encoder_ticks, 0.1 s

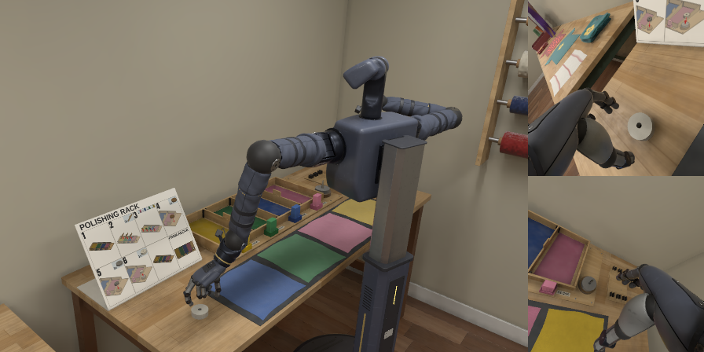R joints 99 88 -87 137 -109 74 -129, 420 -320 357, 0 0 -100, 100 0 0, 96, tips 15 -12 123, 21 106 124, 4 106 125, -13 107 122, -28 104 102. L joints 56 118 -131 110 -2 -36 149, 65 652 75, 0 -1 -100, -15 -99 1, 76, tips 15 -2 124, 24 -92 125, 6 -92 125, -10 -41 66, -21 -39 60. Torso joints 802. Base. Camera -1055 1229 1009, 76 -54 -38, -57 -82 4
3180,3050,1053,3603,805,2888,584,96,15,-12,123,21,106,124,4,106,125,-13,107,122,-28,104,102,2689,3388,555,3297,2030,1636,3746,76,15,-2,124,24,-92,125,6,-92,125,-10,-41,66,-21,-39,60,802,0,0,2048

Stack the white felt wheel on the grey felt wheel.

3184,3051,1057,3602,811,2892,581,96,15,-12,123,21,106,124,4,106,125,-13,107,122,-28,104,102,2702,3340,543,3263,2032,1628,3768,76,15,-2,124,24,-92,125,6,-92,125,-10,-41,66,-21,-39,60,800,0,0,2048
